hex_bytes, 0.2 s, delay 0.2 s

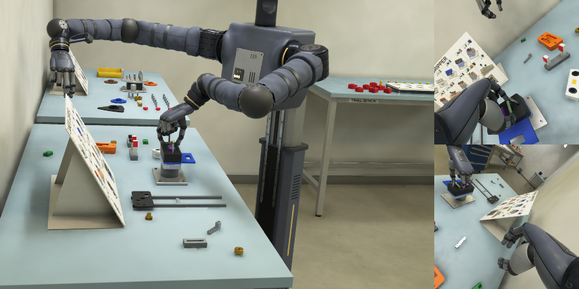R -466 403 1976, 0 100 0, 39 0 -92, 27, tips 15 25 124, 24 68 126, 6 68 125, -10 40 66, -21 39 60. L -113 523 1901, -1 100 -1, 98 2 21, 21, tips 15 -22 124, 15 -72 125, 6 -45 63, -10 -43 56, -22 -42 51. Base. Camera 1490, 2 27 96, 100 -8 0

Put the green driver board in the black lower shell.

800800800800800800B6C8008008008008008008008008008008008008008008008017FB806800800800F02800800800800800800800800800800800800800800800800800800
